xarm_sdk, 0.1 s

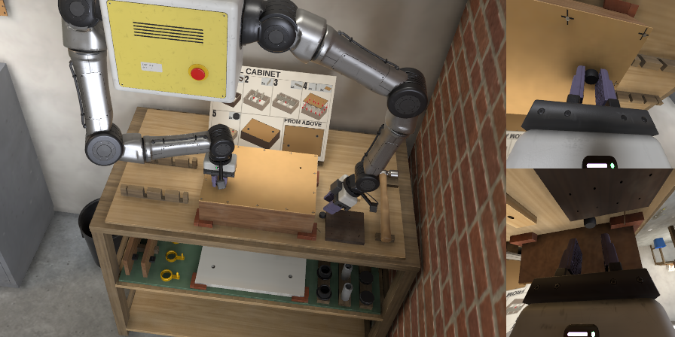R 39 -458 84, 0 50 -87, -100 1 0, 34. L 28 -102 144, 0 0 -100, 0 100 0, 20. Base. Camera -1106 -268 1416, 69 4 -73, 11 -99 5
right.set_servo_cartesian([39.2, -457.7, 83.6, -180.0, 30.1, -90.5])
right.set_gripper_position(305)
left.set_servo_cartesian([28.4, -102.0, 143.6, -180.0, -0.2, 179.8])
left.set_gripper_position(184)
base.move(0.0, 0.0, 0.0)

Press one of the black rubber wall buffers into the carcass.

left.set_servo_cartesian([28.5, -102.1, 143.6, -179.9, -0.2, 179.9])
left.set_gripper_position(0)
base.move(0.0, 0.1, 0.0)
